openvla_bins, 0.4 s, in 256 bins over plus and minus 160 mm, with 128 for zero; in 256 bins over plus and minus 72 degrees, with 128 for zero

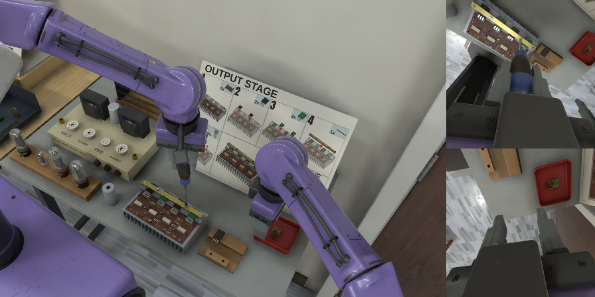R 92 157 837, -4 65 76, 54 -63 56, 46. L -83 30 846, -4 63 78, 99 12 -5, 29. Base. Camera 1709, 4 -65 -76

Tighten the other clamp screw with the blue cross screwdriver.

128 128 128 128 128 128 125 128 128 128 124 184 194 0 128 128 128
